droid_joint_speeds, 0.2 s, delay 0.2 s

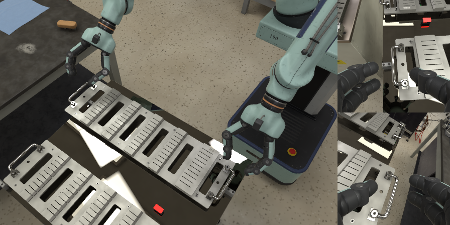R joints 47 48 19 75 36 12 -27, 792 -611 121, 78 0 -63, 29 -89 36, 50, tips 0 -38 176, 15 34 178, -15 34 178. L joints -53 61 -40 99 -40 6 161, 723 -12 119, 62 3 -79, 6 -100 1, 48, tips 0 37 176, 15 -34 178, -15 -34 178. Torso joints 505. Camera 1104 43 852, -43 -36 -83, -63 78 -1

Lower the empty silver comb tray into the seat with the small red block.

[0.28, 0.36, 0.55, -0.16, 0.27, -0.13, 0.09, 0.65, 0.000, 0.000, 0.000, 0.000, 0.000, 0.000, 0.000, 0.000, 0.000, -0.13, 0.32, -0.24, 0.00, 0.64, -0.29, -0.16, 0.65, 0.000, 0.000, 0.000, 0.000, 0.000, 0.000, 0.000, 0.000, 0.000, -0.001]
